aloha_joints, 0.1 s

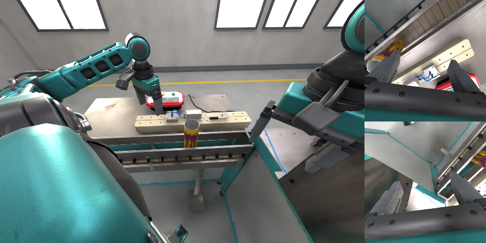R joints 146 4 -128 107 145 -57 66, 347 0 1076, 0 0 -100, 0 100 0, 94. L joints -8 76 21 120 84 -107 26, 321 416 992, 0 0 -100, 0 100 0, 94. Torso joints 216. Camera 102 54 1294, 54 48 -69, 66 -75 0
[-0.145, 1.325, 0.359, 2.102, 1.462, -1.870, 0.453, 1.00, 2.542, 0.065, -2.233, 1.875, 2.537, -1.002, 1.153, 1.00, 0.216]

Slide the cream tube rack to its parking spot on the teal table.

[-0.064, 1.337, 0.273, 2.086, 1.463, -1.863, 0.442, 0.70, 2.543, 0.067, -2.232, 1.873, 2.538, -1.006, 1.152, 1.00, 0.215]
